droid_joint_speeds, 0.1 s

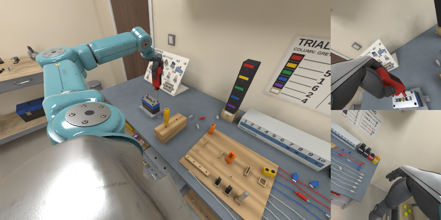R joints 117 93 -73 115 -88 92 -158, 369 -449 405, 0 0 -100, 100 0 0, 96, tips 15 -12 123, 21 106 124, 4 106 125. L joints 81 104 -70 95 74 -64 29, 366 662 279, -2 5 -100, -82 -57 -1, 35, tips 16 -20 125, 20 -71 126, 5 -70 126. Torso joints 378. Base. Head 61 40. Camera 86 73 584, 37 67 -65, 87 -49 0

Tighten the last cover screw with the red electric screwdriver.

[0.00, -0.01, 0.00, 0.00, 0.00, 0.00, 0.01, 0.00, 0.000, 0.000, 0.000, 0.000, 0.000, 0.000, 0.000, 0.000, 0.000, -0.01, 0.02, -0.05, -0.03, 0.08, 0.09, -0.10, 0.78, 0.000, 0.000, 0.000, 0.000, 0.000, 0.000, 0.000, 0.000, 0.000, -0.001, 0.000, 0.000, 0.00, 0.00, 0.00]
